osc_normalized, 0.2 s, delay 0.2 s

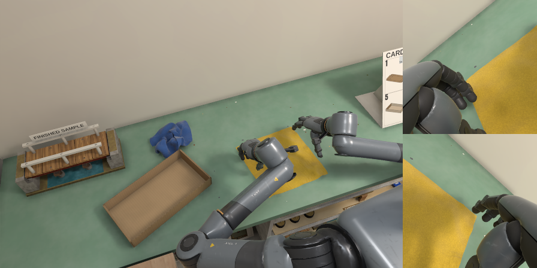R 501 -121 63, -1 0 -100, 100 -1 -1, 96, tips 17 -26 116, 31 119 116, 6 119 117, -19 119 113. L 507 97 63, 0 0 -100, -100 1 0, 40, tips 17 -18 124, 26 -75 125, 6 -75 124, -15 -76 121. Camera -50 464 1027, 60 -19 -77, -38 -92 -7

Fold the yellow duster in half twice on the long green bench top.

[0.007, 0.023, -0.066, -0.001, -0.011, -0.011, -1.00, 0.000, 0.015, 0.003, -0.002, -0.046, 0.006, 0.000, -0.048, 0.000, 0.004, -0.048, 0.003, 0.000, -0.024, -0.059, 0.000, 0.000, 0.000, 0.17, 0.000, 0.000, 0.000, 0.000, 0.000, 0.000, 0.000, 0.000, 0.000, 0.000, 0.000, 0.000]
